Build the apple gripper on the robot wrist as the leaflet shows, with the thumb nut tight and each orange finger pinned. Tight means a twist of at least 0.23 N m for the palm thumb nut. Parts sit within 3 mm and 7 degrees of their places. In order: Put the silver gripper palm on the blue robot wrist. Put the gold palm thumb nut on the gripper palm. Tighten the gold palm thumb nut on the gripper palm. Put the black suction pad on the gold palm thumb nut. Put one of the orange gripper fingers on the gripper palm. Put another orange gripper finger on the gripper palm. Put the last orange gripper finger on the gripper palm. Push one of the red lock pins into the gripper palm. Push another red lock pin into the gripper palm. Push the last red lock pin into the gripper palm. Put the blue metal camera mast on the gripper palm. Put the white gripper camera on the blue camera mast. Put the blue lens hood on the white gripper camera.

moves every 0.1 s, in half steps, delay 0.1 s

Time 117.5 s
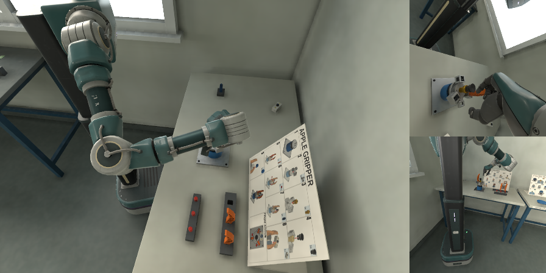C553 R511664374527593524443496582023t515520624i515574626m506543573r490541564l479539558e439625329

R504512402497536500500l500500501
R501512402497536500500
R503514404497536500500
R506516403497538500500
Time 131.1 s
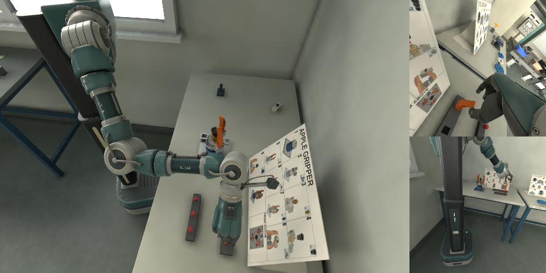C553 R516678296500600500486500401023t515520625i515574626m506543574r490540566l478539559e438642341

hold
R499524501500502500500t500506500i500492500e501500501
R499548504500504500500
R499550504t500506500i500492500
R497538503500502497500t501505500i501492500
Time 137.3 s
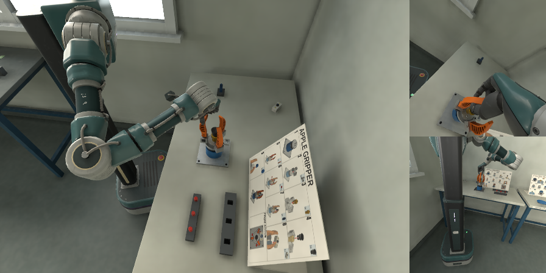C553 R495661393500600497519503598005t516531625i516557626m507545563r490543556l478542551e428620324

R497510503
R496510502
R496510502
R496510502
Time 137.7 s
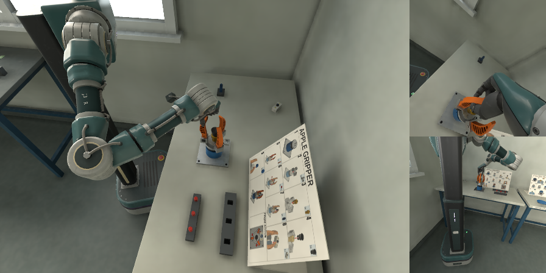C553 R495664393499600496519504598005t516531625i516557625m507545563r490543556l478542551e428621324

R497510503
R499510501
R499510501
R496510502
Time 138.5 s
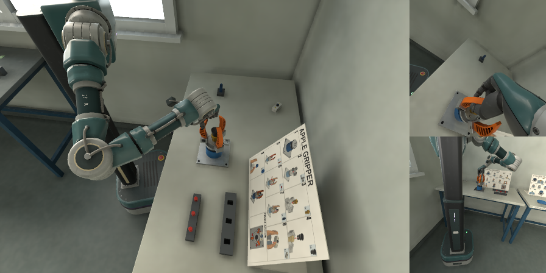C553 R495668393500600496519504598005t515531625i516557625m507545563r490543556l478542551e427622324

Ri501492498
hold
hold
hold
hold
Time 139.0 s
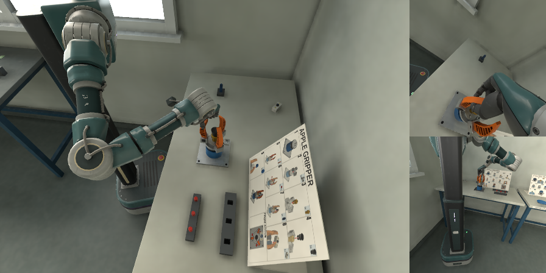C553 R495668393499600496519504598005t516531624i516558626m507545562r490543556l478542551e427622324

Rt501506498i501494498
Rt500501500i500499500
R497502503t500499500i500501500
Rt500499500i500502500
R497500503501500501500t500498500i500502500
R499492501t500497500i499503500
R496468499500502500500t500493500i499509500m500499503r500498502l500499502
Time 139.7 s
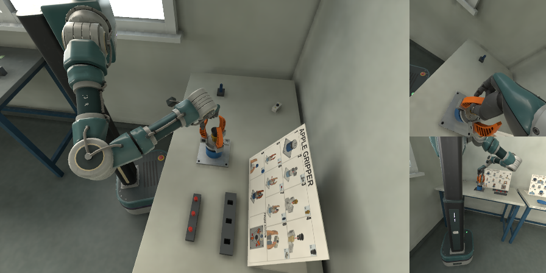C553 R495667393499600497519503598009t515528625i516561626m507545562r490543556l478542551e427623325

R492444491497504497500t500491500i499512499m500499504r500499504l500499503
R489452464491516492500t500494499i500509499m500499508r500498507l501498505e461506495
R489474434484530485500t500498500l500499503e428538506
R487490413480540480500i500501500m499500506r500500504l501498503
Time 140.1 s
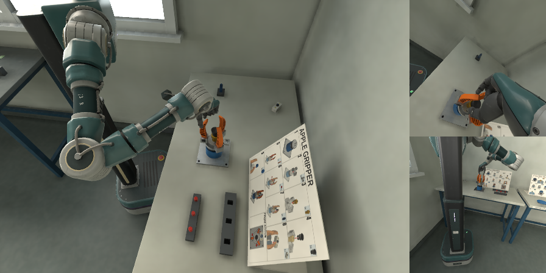C553 R494659385504599491531508595022t515521624i515572625m507543570r490541562l478540556e420623324

R484494400477544477500m499500504r500500502l501499503
R480502396475546477500m500500503r500500502l501499503
R479510398473548476500
R479526406473548476500r500499501l500500501
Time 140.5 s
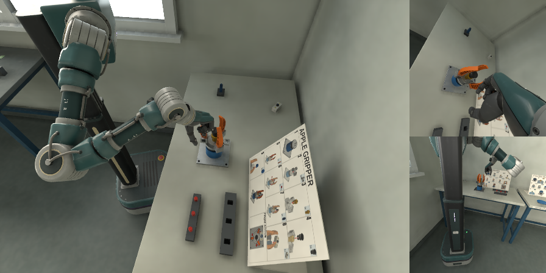C553 R491658365514596474559513580022t515521625i515572625m506543574r490541565l479539559e403630327

R483542420473548476500r500499501
R489564434473548476500
R493584445474548475500
R493598456474548475500
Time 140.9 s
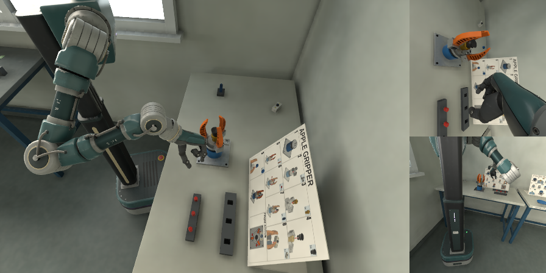C553 R488671346516584449588512547021t515521625i515572625m507543574r490540566l479539559e382643343

R494602465474548475500
R497596473477542477500
R499586480481534483500
R499566489488520489500e500534572
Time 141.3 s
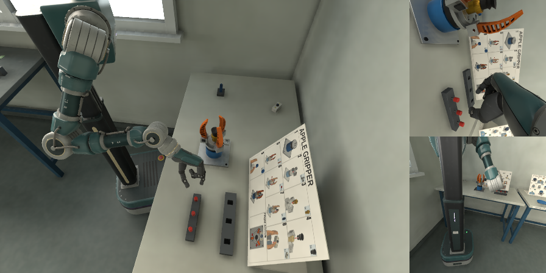C553 R487690338509573432599502516021t515521625i515572625m507543574r490540566l479539559e377659369

R500542494494508495500e500510527
R500520494e500502506
R500508500
hold
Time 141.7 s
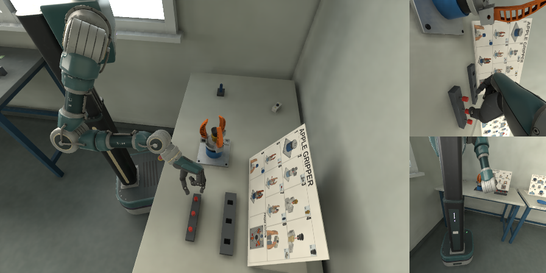C553 R487696336509571430599500512021t515521625i515572625m507543574r490540566l479539559e377660373

hold
hold
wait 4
R501500501
hold
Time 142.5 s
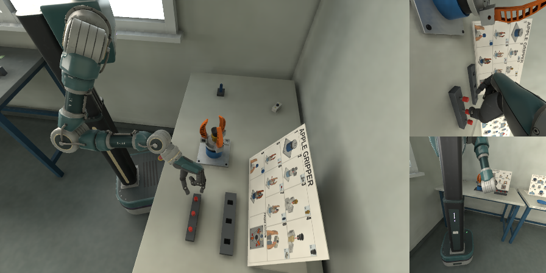C553 R487696336509571430599500512021t515521625i515572625m507543574r490540566l479539559e377660373

hold
R500502503t500502500
R501516496t500506500i500495500
R502532489
R502534486t500506500i500495500
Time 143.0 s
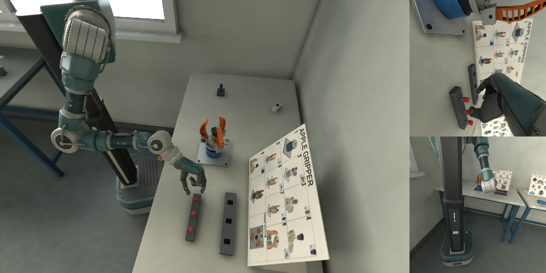C553 R487699335509571430599500512017t515525625i515570626m507543574r490540566l479539559e378661373

R502528489t500505500i500495500
R503518494t500505500i500495500
R501510499t500505500i500495500
R500504500t499505500i500494500
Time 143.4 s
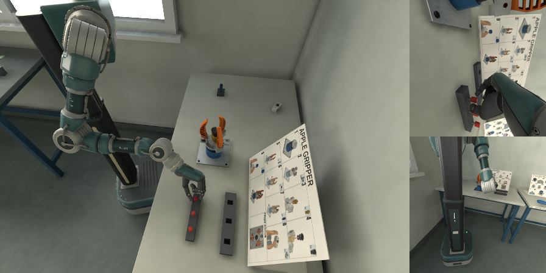C553 R488704333509571430599500512008t515531625i516564626m507543574r490540566l479539559e379661373

Rt499505500i500495500
Rt500506500i501494500
Rt501504499i501496499
Rt501508497i501492497m500500497r500501498l500501498
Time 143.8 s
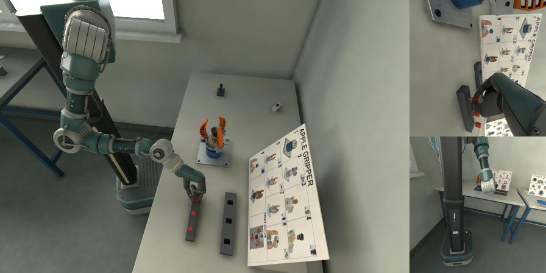C553 R488704333509571430599500512002t515535625i516560626m507543574r490540566l479539559e379661373

Rr500500497l501500497
Rt501510497i501490497m500500497r500500497l501500497
Rm500500497r500500497l501501498
Rm500500497r500500497l500500498
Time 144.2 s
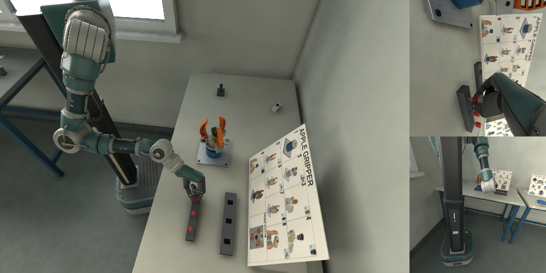C553 R488705333509571430599500512001t515535625i516559626m507543571r490540563l479539556e379661373

hold
Rm500500497r500500497l500500498
hold
R500498503
R500490503m500501498r500501499l500501499
R500482503
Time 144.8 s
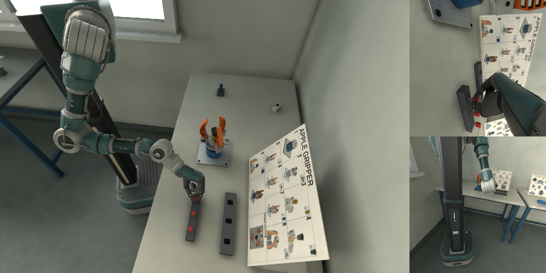C553 R488704333509571430599500512001t515535625i516559626m507544567r490540559l479540553e379661373

R499470501
R496458504499500501500m500500499r499501499
R484452521492494506500
R468454541482490514500
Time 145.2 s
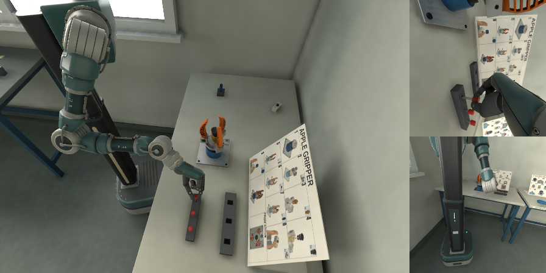C553 R487697334508570429599501513002t515535625i516559626m507545565r490542558l478541553e377659371

R447470563473484521500
R432488576466478526500e447466493
R432496582463476529500e453466493
R441498584463478529500e473478492
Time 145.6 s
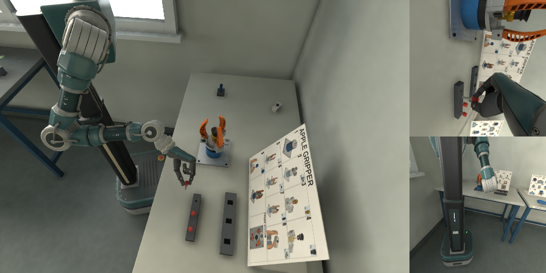C553 R475691347509555417595521524002t515535625i516559626m507545565r490542558l478541553e367654371

R457500593463478529500e496494496
R473504599462476531500e509512514
R486504603462476531500e534528516
R495504605462478531500e549538514
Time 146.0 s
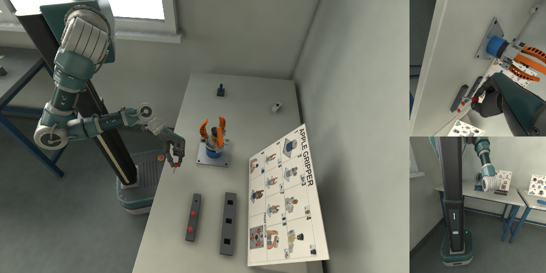C553 R467690367515533407582549530002t515535625i516559626m507545565r490542558l478541553e368655373

R503504605463478529500e565544518
R512504604463478529500e573546530
R527504599463476529500e587548535
R544504592462476531500e597546538
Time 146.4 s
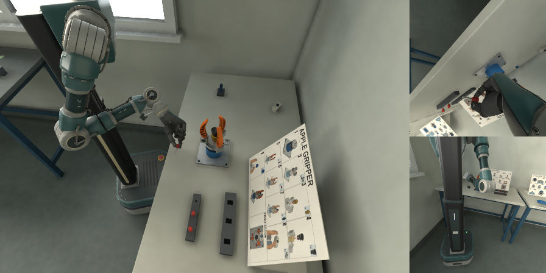C553 R469690389527511404564572526002t515535625i516559626m507545565r490542558l478541553e383665378

R558504579462478531500e595538547
R570506568463478529500
R580506561465476530500
R582502552466476529500
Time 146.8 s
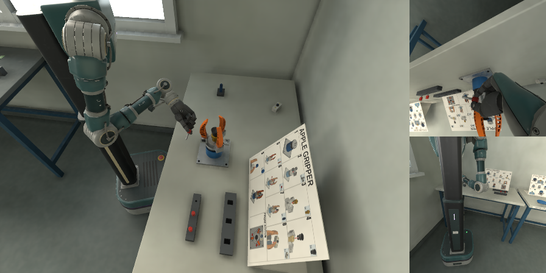C553 R483691405543491410542590511002t515535625i516559626m507545565r490542558l478541553e403672389

R569502534472482523500
R549502517480486517500
R524500500489492509500
R504500490
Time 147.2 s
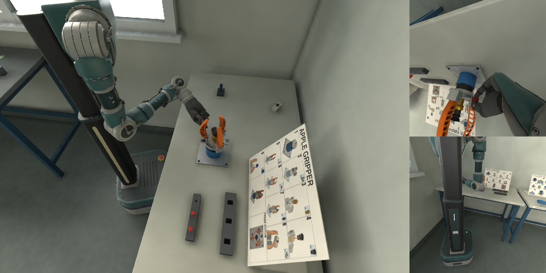C553 R497691412556483419527596498002t515535625i516559626m507545565r490542558l478541553e414673393

R497500492
hold
hold
hold
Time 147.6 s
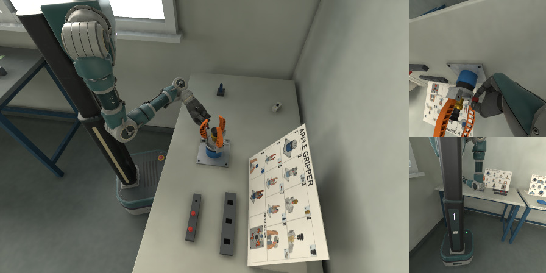C553 R497691410556483419526596497002t515535625i516559626m507545565r490542558l478541553e413672392

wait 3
R494498500
hold
hold
R499500501
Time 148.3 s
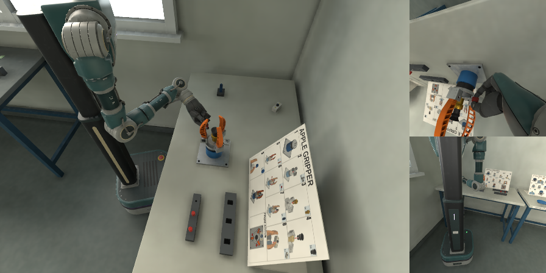C553 R497691410556483419526596497002t515535625i516559626m507545565r490542558l478541553e413672392

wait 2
R499498499500498500500
R497498495503496500500
R497498492503494500500
R497498492
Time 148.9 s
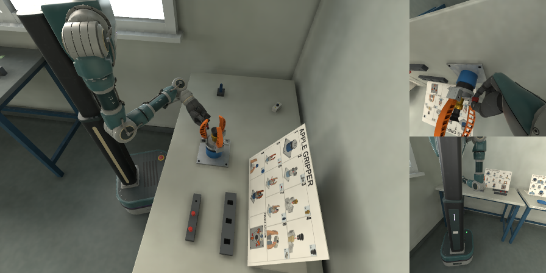C553 R497691410557483420526597499002t515535625i516559626m507545565r490542558l478541553e412672391

R496498496500498500500
R497498500
hold
hold
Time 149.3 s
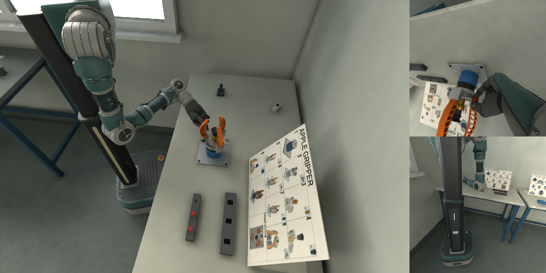C553 R497691408559484421526597500002t515535625i516559626m507545565r490542558l478541553e411672389

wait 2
R497496500
R497496497
R497498492
R497500489
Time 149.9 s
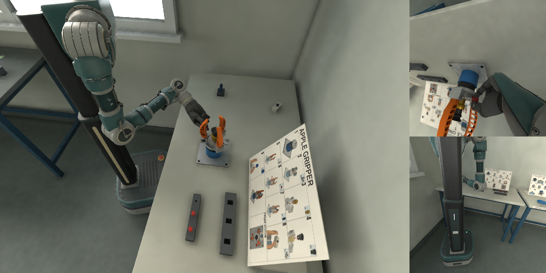C553 R497690407559484421526597500002t515535625i516559626m507545565r490542558l478541553e411672388

R494500489
R495498490
R495498490
R497498489
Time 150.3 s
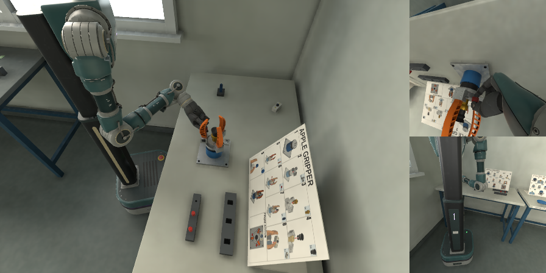C553 R496690405559484421526597500002t515535625i516559626m507545565r490542558l478541553e410672386

R497498489
R497500489
R497500489
R495498490
